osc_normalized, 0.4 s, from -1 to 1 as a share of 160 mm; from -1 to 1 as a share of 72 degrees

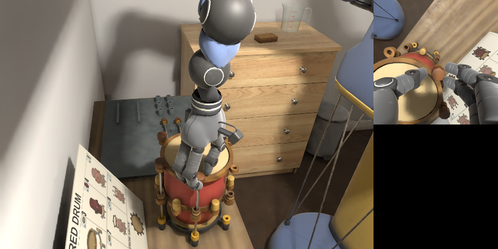R 735 177 275, 1 1 -100, 80 60 1, 31, tips 0 -27 176, 15 27 178, -15 26 178. Base. Camera 889 673 782, -19 -79 -58, -98 21 3

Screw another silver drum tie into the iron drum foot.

[0.002, -0.003, -0.001, -0.001, -0.003, 0.247, 0.59, 0.000, 0.000, 0.000, 0.000, -0.008, 0.003, 0.000, 0.000, 0.000, 0.000, 0.000, 0.000]
